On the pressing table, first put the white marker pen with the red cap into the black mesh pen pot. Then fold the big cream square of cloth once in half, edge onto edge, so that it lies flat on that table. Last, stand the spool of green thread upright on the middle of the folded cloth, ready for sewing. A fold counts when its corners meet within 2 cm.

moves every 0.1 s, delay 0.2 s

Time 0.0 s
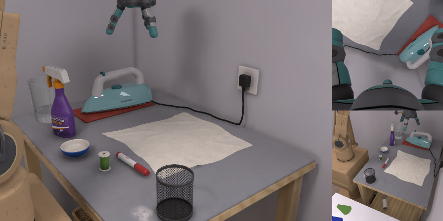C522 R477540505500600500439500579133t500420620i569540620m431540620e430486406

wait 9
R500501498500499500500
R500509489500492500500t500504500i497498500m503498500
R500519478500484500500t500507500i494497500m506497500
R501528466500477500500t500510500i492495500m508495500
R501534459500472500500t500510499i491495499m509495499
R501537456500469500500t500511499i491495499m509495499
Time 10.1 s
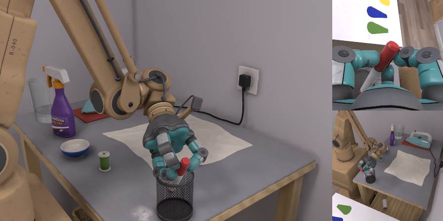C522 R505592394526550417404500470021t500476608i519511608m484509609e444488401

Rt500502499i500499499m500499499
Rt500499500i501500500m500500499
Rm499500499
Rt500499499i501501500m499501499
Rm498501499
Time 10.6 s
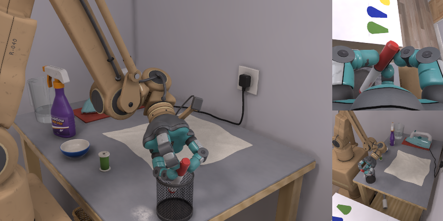C522 R505592394526550417404500470023t500474609i519511608m484509609e444488401

Rt500497500i503502500m497502500
Rt500493500i507504500m491505500
Rt500493501i507504501m487507501
Rt500496501m486508501
Rt500500501i503502502m487508502
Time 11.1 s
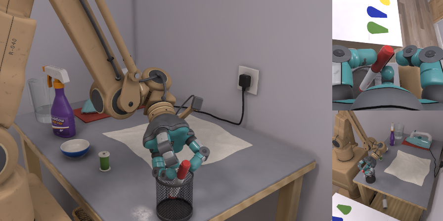C522 R505591394525550417404500470032t500469609i523513608m481511607e444488401

Rm491505501
hold
Rt500501500m497502501
Rm500500501
Rm501499501
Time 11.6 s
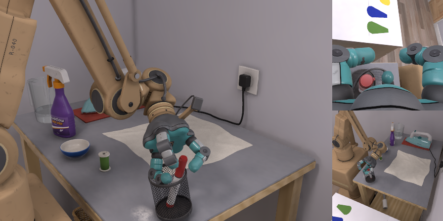C522 R505592394526550417404500470046t500468610i527516610m467519609e444488401

Rm503498501
Rm504498500
Rm504498500
Rm504498500
Rt500499500i501501500
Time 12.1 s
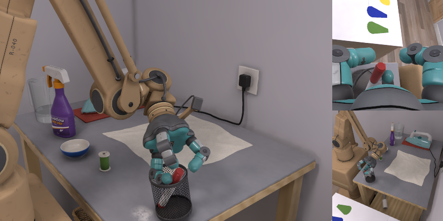C522 R505592394526550417404500470044t500469610i527516610m469518610e444488401

R500493499t500495501i504502501m498501501
R500482499t500492504i507504504m493504504
R500471500t500490507i509505507m488507508
R500463502t500489509i511506509m489506509
R501460509503502497500t500488506i511506506m490506505
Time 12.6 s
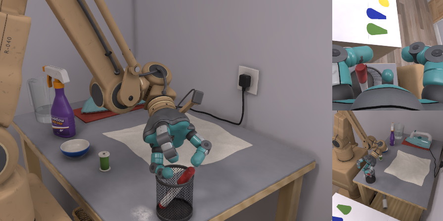C522 R505587394525550417404500471052t500463612i531518612m468518612e441487399

R502463518507505493500t500488503i511506503m491505502
R503473528511508488500t500488501i511506501m490505501
R504487536516512483500t500489500i511506500m490506500
R505498541519515480500
R506505542521517480500i505503500
